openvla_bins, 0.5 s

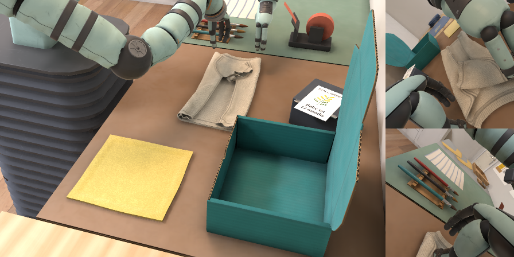R 72 -248 1222, 0 78 63, 52 -54 66, 33, tips 12 16 104, 18 62 105, 3 62 106. L 188 -240 1212, 0 78 63, 12 -63 77, 33, tips 13 -17 105, 18 -62 105, 4 -62 105. Base. Camera 642, 0 -78 -63

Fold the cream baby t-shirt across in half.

131 134 138 129 117 120 104 128 128 128 128 128 128 128 128 128 127 137 133 128 135 134 103 128 128 128 128 128 128 128 128 128 128 128 128
